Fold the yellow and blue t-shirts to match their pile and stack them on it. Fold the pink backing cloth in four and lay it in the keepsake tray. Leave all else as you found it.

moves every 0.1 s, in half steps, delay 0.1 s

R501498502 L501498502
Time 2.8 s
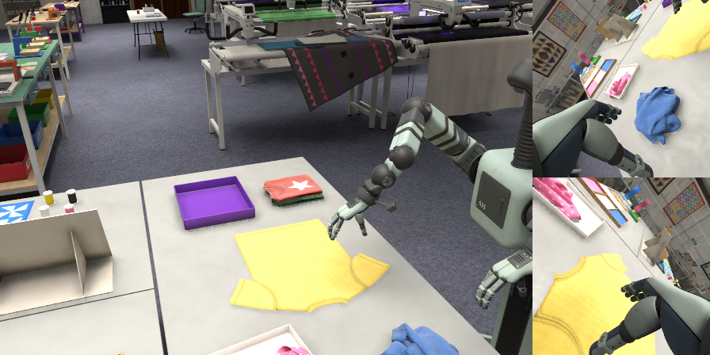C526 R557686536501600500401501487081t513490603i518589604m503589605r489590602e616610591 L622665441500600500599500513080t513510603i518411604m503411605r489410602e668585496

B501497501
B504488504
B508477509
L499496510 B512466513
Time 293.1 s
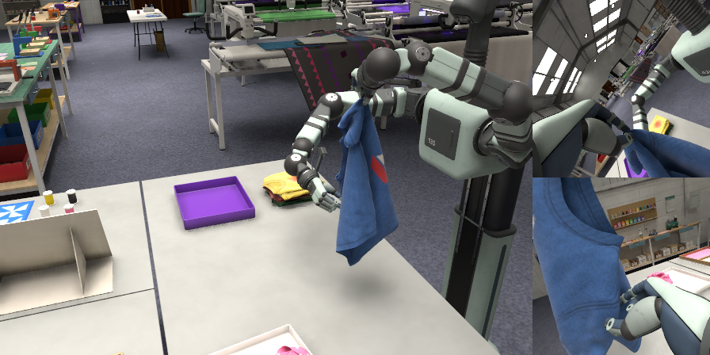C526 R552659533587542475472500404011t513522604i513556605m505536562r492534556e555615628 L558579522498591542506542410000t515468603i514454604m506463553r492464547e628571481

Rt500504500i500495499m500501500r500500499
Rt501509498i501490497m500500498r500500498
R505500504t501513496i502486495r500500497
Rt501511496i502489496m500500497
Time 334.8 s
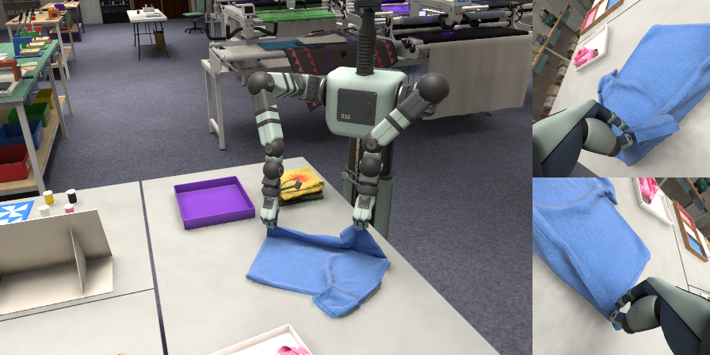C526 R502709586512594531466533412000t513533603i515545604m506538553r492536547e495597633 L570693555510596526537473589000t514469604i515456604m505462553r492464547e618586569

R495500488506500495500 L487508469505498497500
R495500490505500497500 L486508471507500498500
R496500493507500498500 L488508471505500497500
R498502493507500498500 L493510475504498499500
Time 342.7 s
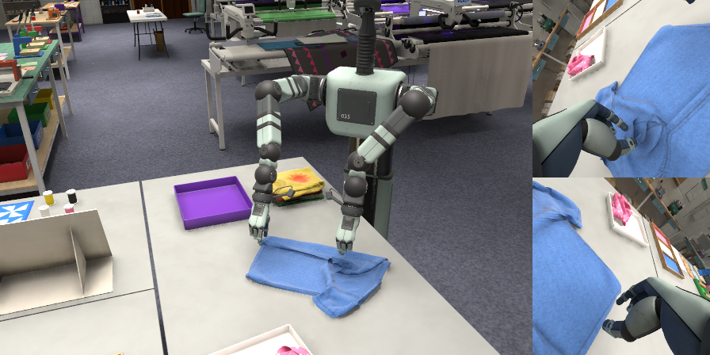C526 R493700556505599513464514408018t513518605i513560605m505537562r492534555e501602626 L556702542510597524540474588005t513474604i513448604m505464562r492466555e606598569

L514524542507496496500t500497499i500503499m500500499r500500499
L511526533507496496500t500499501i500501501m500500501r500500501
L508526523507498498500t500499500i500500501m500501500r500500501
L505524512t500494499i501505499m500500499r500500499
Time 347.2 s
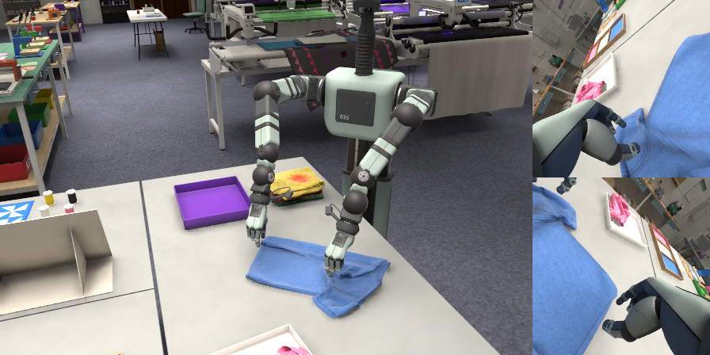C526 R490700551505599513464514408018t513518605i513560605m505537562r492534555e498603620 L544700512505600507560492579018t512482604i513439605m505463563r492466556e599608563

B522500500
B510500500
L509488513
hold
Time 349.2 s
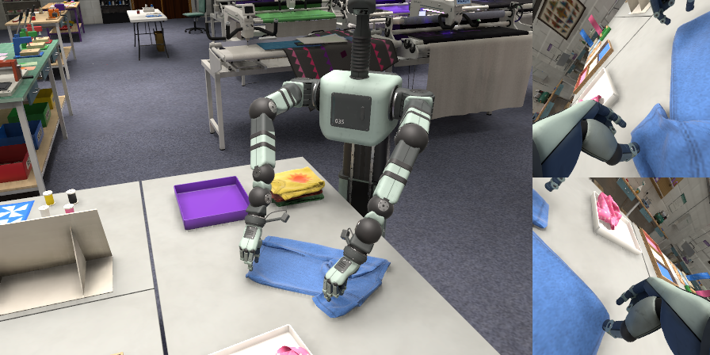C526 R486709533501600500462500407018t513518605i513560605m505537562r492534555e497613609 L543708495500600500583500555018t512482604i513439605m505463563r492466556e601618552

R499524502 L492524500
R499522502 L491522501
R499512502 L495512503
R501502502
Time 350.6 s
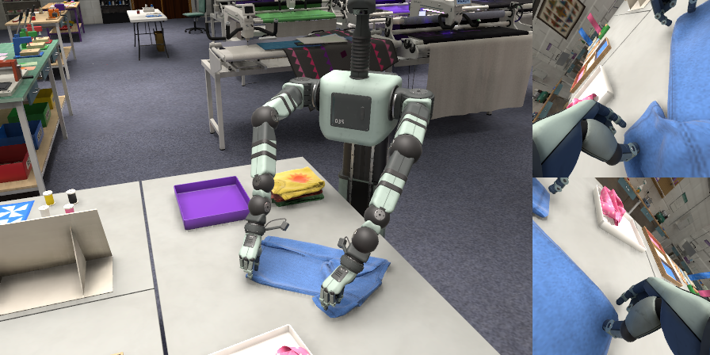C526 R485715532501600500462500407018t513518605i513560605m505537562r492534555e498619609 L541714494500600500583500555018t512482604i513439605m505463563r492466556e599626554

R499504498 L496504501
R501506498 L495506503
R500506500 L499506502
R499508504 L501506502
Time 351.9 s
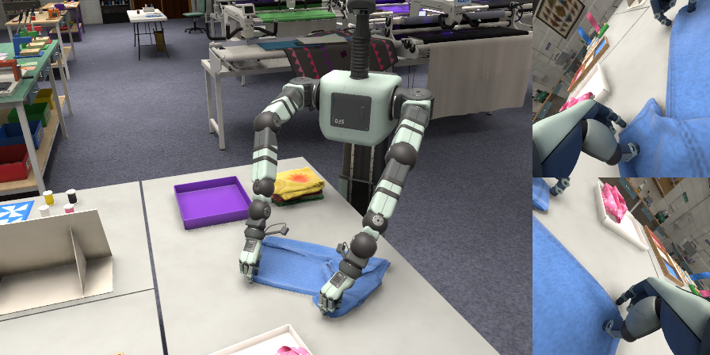C526 R485719531501600500462500407018t512518605i513560605m505537562r492534555e500624608 L540718494500600500583500555018t512482604i513439605m505463563r492466556e597634556

Rt501509499i501493499m500500499r500500499 Lt501492499i501508498m500500498r500500498
R502500507t500503500i500498500m500500501r500500501 L504496507t501487497i501513496m500500497
R502500507t500503500i500497500m500500501 L504498507t501487497i501513497r500500497
R502498507t500503499i500497499m500499500r500500501 L505498506t501490498m500500497
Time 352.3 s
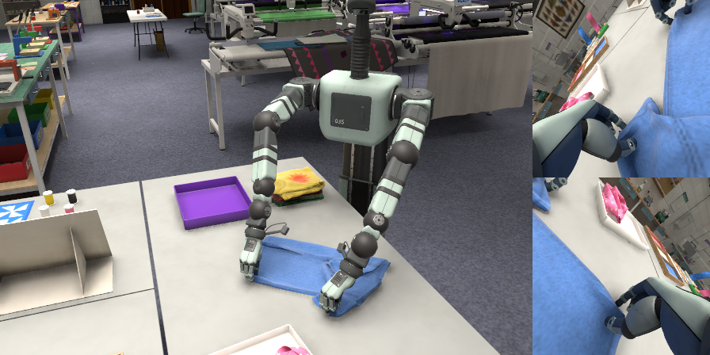C526 R485719532501600500462500407010t513524604i513556605m505537562r492534555e499623608 L541718494500600500583500555003t513472603i514450603m505463560r492466554e597632555

Rt501509498i501490498m500500497r500500497 L505498506i501505499m500500497r500500498
R501500504t501512496i501487496r500500497 L505496506t500494499i501506499r500500498
Ri501490497m500500497 Lt500494498i501507498m500500497r500500498
R501498504t501508498i501494498m500500497r500500498 L503496505t501493498r500500498
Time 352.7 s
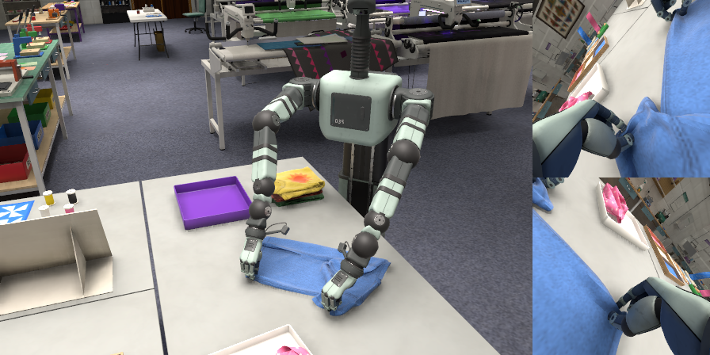C526 R486719533501600500462501407000t513532602i514546603m505536560r492534553e499623608 L541718495500600500583500555000t513468602i514453603m505463557r492466551e598631555

Rr500500498 Lt501492498i501508497m500500497r500500498
Ri501495498m500500497r500500498 Lr500499498
R501498504t501507498i501493498r500500498 L503498505i502509497m500500498r500499498
R503498505m500500497r500500498 Lt501492497m500499498
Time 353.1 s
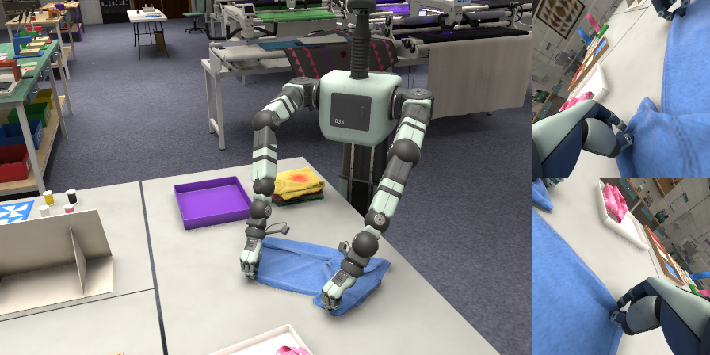C526 R486719533501600500462500407000t513534602i514547603m505536556r492534551e499623608 L541718495500600500583500555000t513467603i514453604m506463554r492466549e598631555

Rr500500498 Lr500499499
Rt500508497i501492497r500501498 Lt501491497i501510496r500499499
Rt501508497m500501498
Rr500501499 L503496503r500499499
Rr500501499
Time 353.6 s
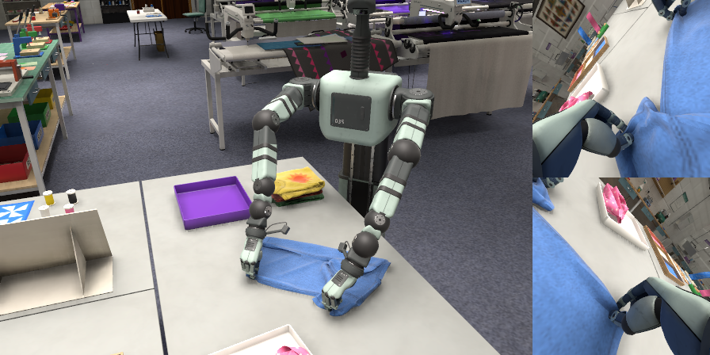C526 R486719533501600500462500407000t513533603i514546603m505537553r492535548e499622608 L541718495500600500583500555000t513467603i514453604m506462552r492464547e598630555

hold
L503498505
hold
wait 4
R501492504498500501500 L500482506498496501500
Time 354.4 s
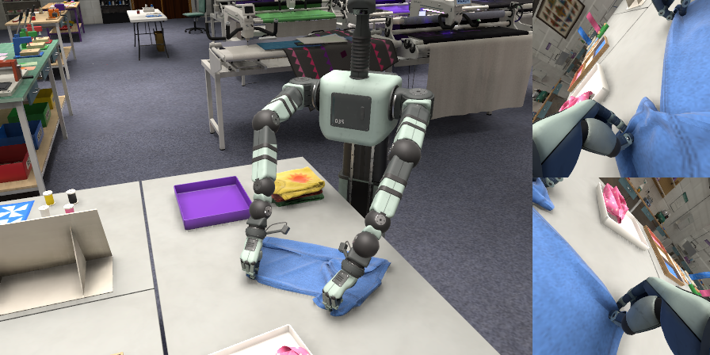C526 R486719533501600500462500407000t513533603i514546603m505538553r492536547e499622608 L542718495500600500583500555000t513467603i514453604m506462552r491464547e599630555

R500484506495500503500 L501468509495492503500
R498482508493502502500 L503462511495492503500
R500484508493500502500 L505464512495494503500
R500484508495500503500 L507466511495492503500
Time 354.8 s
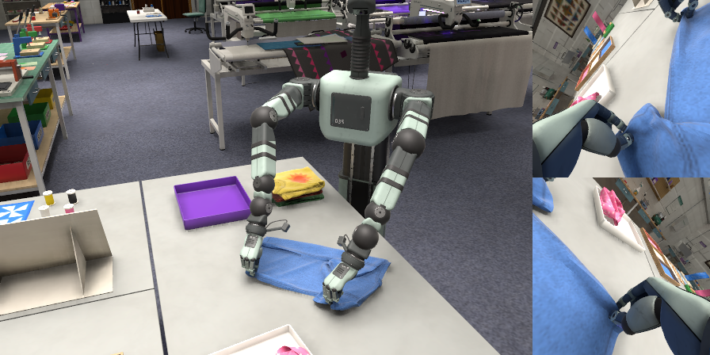C526 R486717534499600496462497408000t513533603i514546603m505538553r492536547e497620609 L542712496498600497580503559000t513467603i514453604m506462552r491464547e600622553

R500484508495500503500 L507470512496492501500
R501484509493500502500 L506472514496494501500
R501486511493500502500 L506472514495494503500
R501488511495500503500 L505472516495492503500
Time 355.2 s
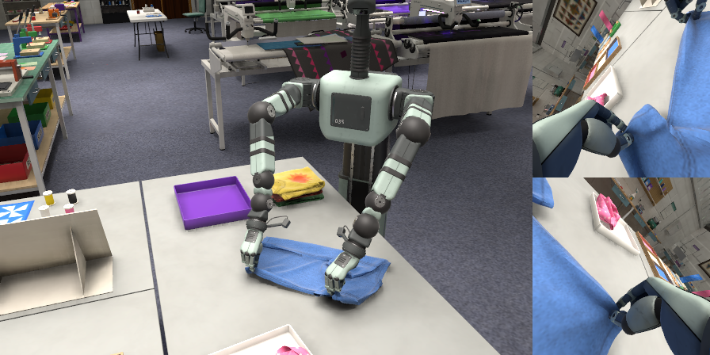C526 R486714535498600492462492408000t513533603i514546603m505538553r492536547e495616610 L543706498497600493577506563000t513467603i514453604m506462552r491464547e602612552

R503488511495500503500 L507472519495492503500
R502488513495500503500 L508472521495494503500
R502488513495500503500 L509474524497494503500
R505488512495500503500 L509476526498494501500e513478500
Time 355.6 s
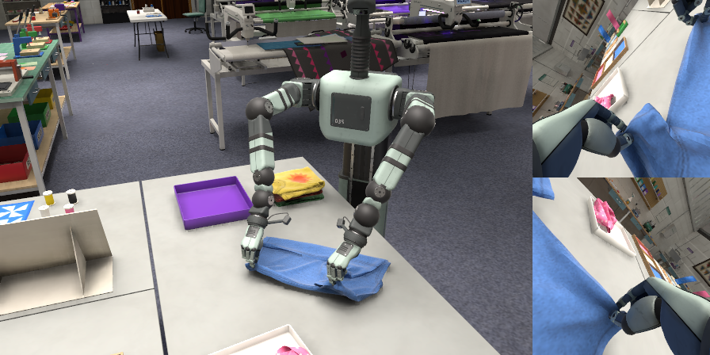C526 R486711537496599488462487408000t513533603i514546603m505538553r492536547e494613611 L544700502495599489573511567000t512467603i514453604m506462552r491464547e604605552

R505488512496500501500 L509478526496494501500
R501492509 L505486516498496501500
R501496504498500499500 L502494507
hold
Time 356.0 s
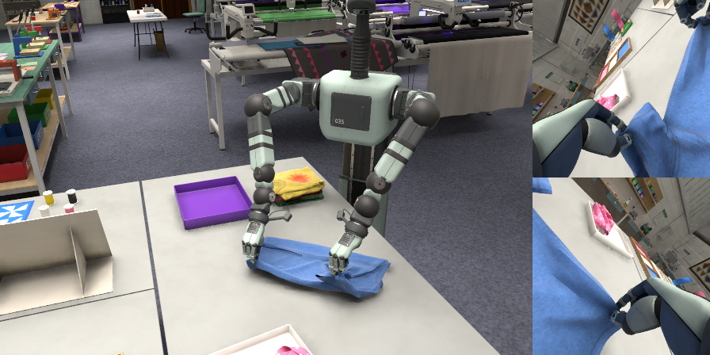C526 R486710539495599486462485409000t513533603i514546603m505538553r492536547e492610612 L546697506495599487571513570000t512467603i514453604m506462552r491464547e607599552

hold
hold
hold
R500496508498500501500 L506490514498498501500
R500494515495500503500 L509484524495494503500
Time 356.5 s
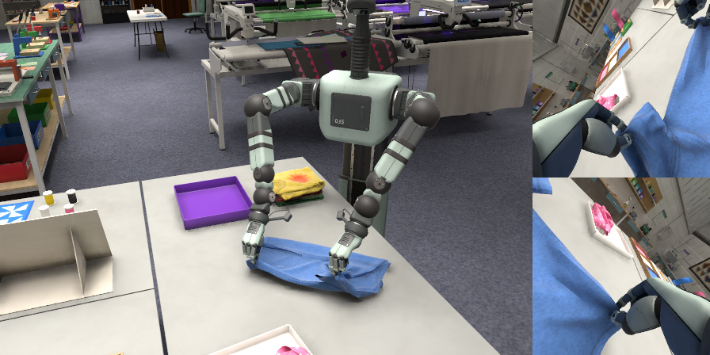C526 R486710538495599485462485409000t513533603i514546603m505538553r492536547e492610612 L546697506495599488571512570000t512467603i514453604m506462552r491464547e607599552

R499494516495500503500 L511482526495492503500
R500494515495500503500 L511482526497494503500
R500496513495500503500 L510484528497494503500
R502496513495500503500 L511486526495494503500
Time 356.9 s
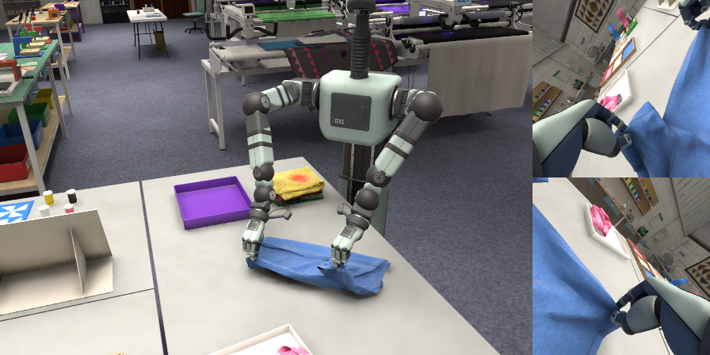C526 R486709541493598482463481409000t513533603i514546603m505538553r492536547e491609613 L548694511493599484567516572000t512467603i514453604m506462552r491464547e609595552

R502496513495500503500 L512490529497494503500
R504496516496500501500 L514492529497494503500
R504498516496500501500 L514494529495494503500
R502498513495500503500 L512496531496494501500
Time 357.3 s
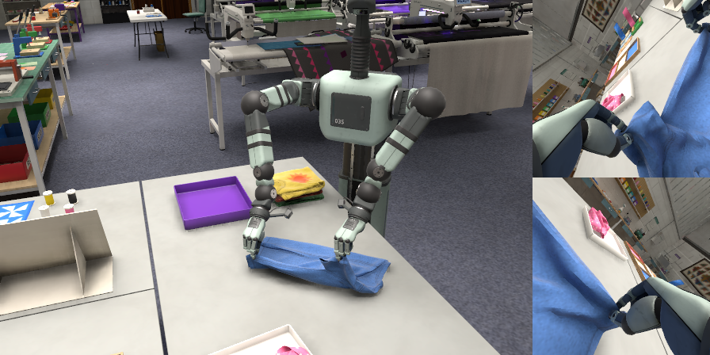C526 R486708543492597478463477410000t513533603i514546603m505538553r492536547e490608614 L550691516492598481563520575000t512467603i514453604m506462552r491464547e610592553

R504500514493500502500 L511498533497492503500
R504500514493500502500 L513500533497492503500
R505500516493500502500 L515502534495492503500
R505500516493500502500 L514504536494492505500
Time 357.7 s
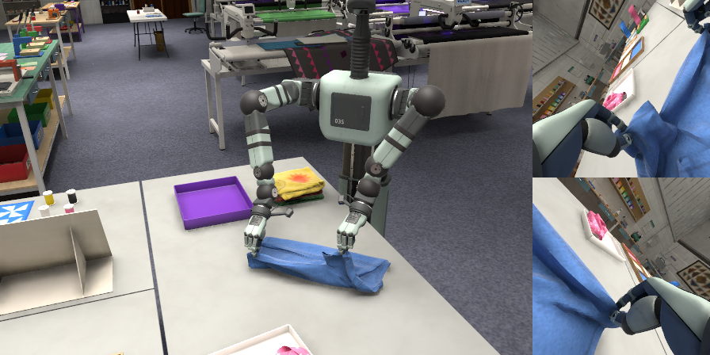C526 R487708546490596474463472411000t513533603i514546603m505538553r492536547e489608615 L553691523491597478559523578000t512467603i514453604m506462552r491464547e610591553

R507500517495500503500e495508503 L514506538494492505500
R507502517495500503500e495510503 L514506536495492503500
R508502515493500502500e498508501 L513506533497492503500
R506502514493500502500 L510508530496492505500
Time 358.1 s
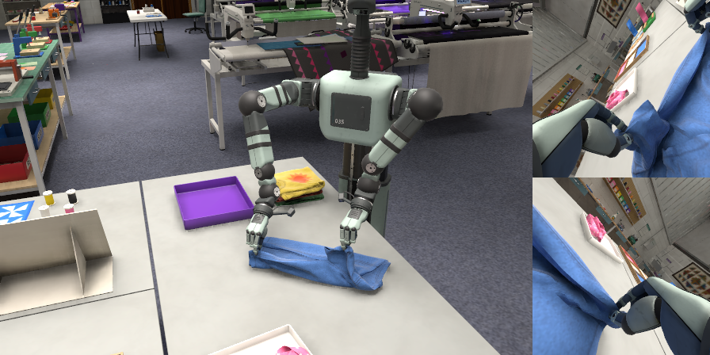C526 R488709549489595470464468412000t513534603i514546603m505538553r492536547e488608616 L556692530489596473553528580000t512467603i514453604m506462552r491464547e608593553

R506502514493500502500 L511510526494492505500e494536492
R505504512495500503500 L511512526495494503500
R505504510495500503500 L509514524497494503500
R505506510495500503500 L509516524497494503500
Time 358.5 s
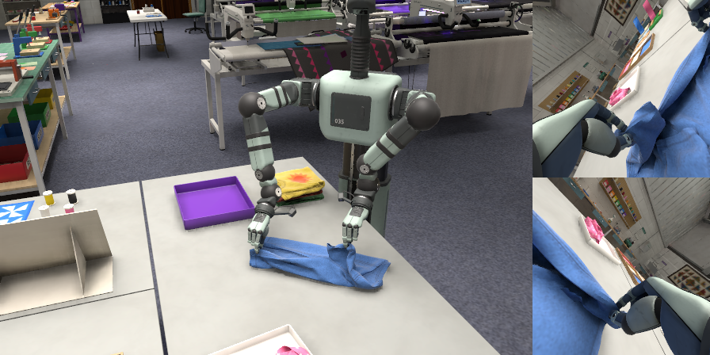C526 R489709552487593466464463414000t513534603i514546603m505538553r492536547e488610615 L558695536488595470548532582000t512467603i514453604m506462552r491464547e607600552

R505508512495500503500 L508518523494494505500
R503508509493500502500 L506520521494494505500
R504508507493500502500 L505522518496492505500e512582495
R504508507495500503500 L505524516496492505500e523590499
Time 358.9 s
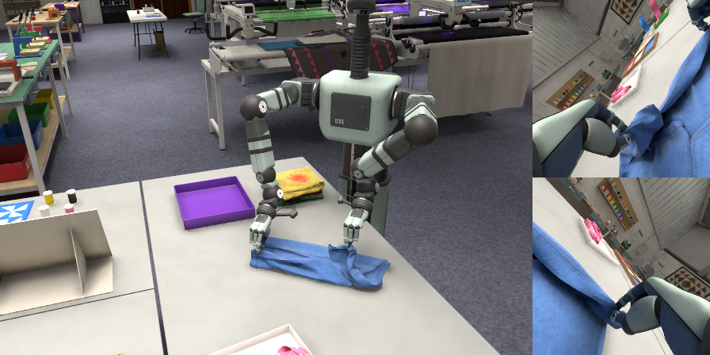C526 R490711553485591462465459416000t513534603i514546603m505538553r492536547e489612614 L559699540486593467543536583000t512467603i514453604m506462552r491464547e607613550

R504508507495500503500 L505524516496494505500e537590503
R502506507493500502500 L508524515494494505500e541586508
R502506507493500502500 L509524511495492503500e536572513
R503508505495500503500 L509524513494492505500e520548508
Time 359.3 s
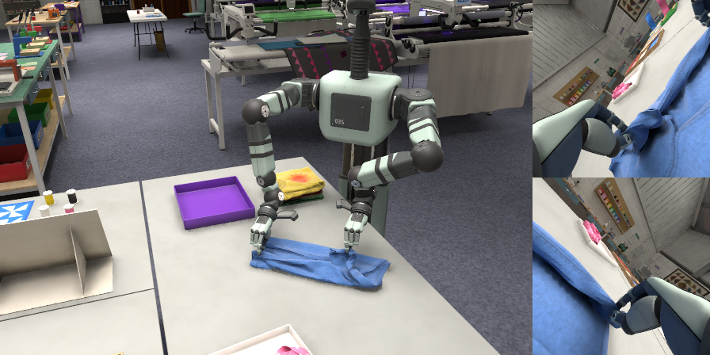C526 R490713554484589458466455418000t513534603i514546603m505538553r492536547e491615613 L560704543485592463537540584000t512467603i514453604m506462552r491464547e615633551

R501510504495500503500 L505528512494494505500e502526507
R499508504493500502500 L503528509496494505500e488510505
R501506504t501508497 L500516506
hold
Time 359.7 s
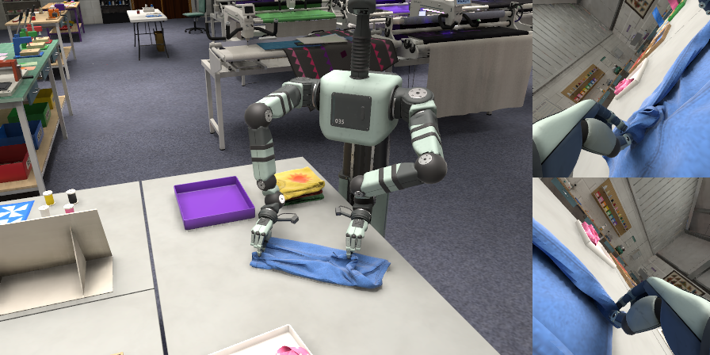C526 R490715555482587454467451420000t513534602i514546603m505538553r492536547e493618612 L561711544484590460531543585000t511467603i514453604m506462552r491464547e618641553

L501498504
hold
hold
hold
R500500500t501506498i501494498 L499500502t502493498i501509497m500500501r500500501
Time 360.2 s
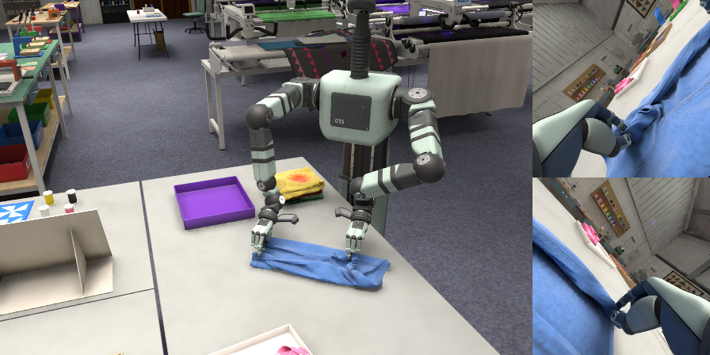C526 R490715555482587453467450420000t513534602i514546603m505538553r492536547e493618611 L561712544484590460531544585000t511467603i514453604m506462552r491464547e617641553

R499502498t501505499i501495499 Lt502498500i501503499m500500503r500501504
Rt500501500i500498500m500500502r500500501 L500502500t501508502i499494501m500501507r500502507
R499502502t500497501i500503501m500499506r500499504 L500504500t501506502i499495501
Rt500489501i499509501r500500506 L499502502t501510501i499491501m500500503r500501504
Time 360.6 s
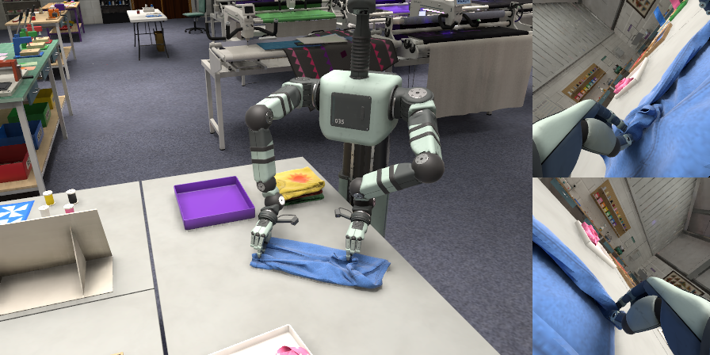C526 R490716554482587453467450420000t513533603i514547604m505537553r492536547e493619612 L561712544484590460531543585000t512468603i514452604m506463556r492465550e616640553

R501500502t500485501i499514501m500500507r500499505 Lt500509500i499491500m500500502r500501503
R505500506504500499500t500487501i499512501r500499504 L503500509504500499500t500509500i499491500m500500502
R507500511509500497500m500500503r500499503 L507500517509502497500t500506500i500494500e510488495
R509498519511500497500 L509498526512502493500m500500502e525498493
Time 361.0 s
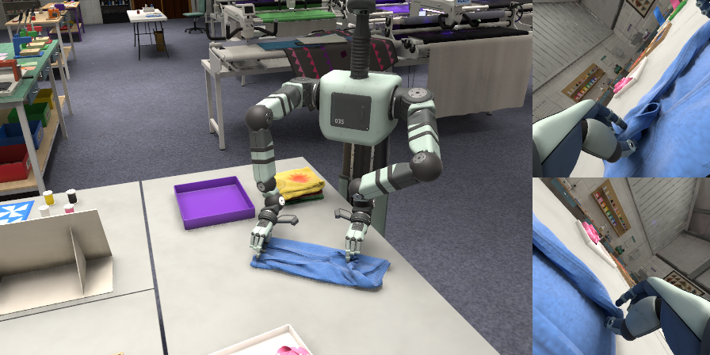C526 R491717555483587455466451419015t513520604i513559605m506537561r492534554e493619612 L561713544484591461531542585014t512479604i512441605m506463560r492466555e615640553

R513498525511500497500 L513498531512502493500e535512500
R516498530509500497500 L516498536512502495500e538522505
R515498532510500495500 L515498534512502495500e541524508
R512498529510500495500 L511498526512502493500e535518502
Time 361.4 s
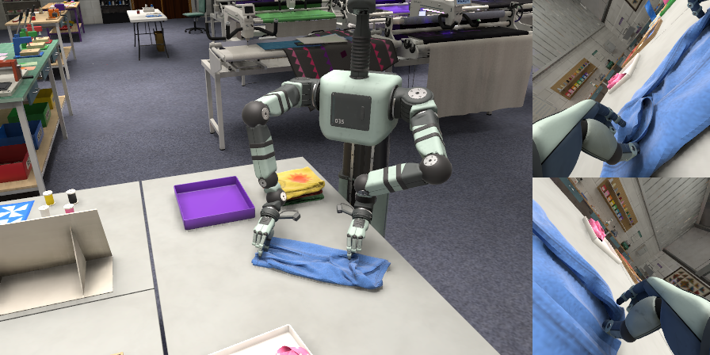C526 R493717560485591462465459416019t513517605i513562606m506537562r492534556e490616613 L564713550488594470534533588019t512482604i513438605m506463562r492466556e623643553

R511498526512500495500 L507496517512504493500i500501500e525504501
R508492521514500496500 L503492509514506494500e511486493
R503484518516500495500i500499500 L501486504514508494500
R505474516517500493500 L496476499512508493500
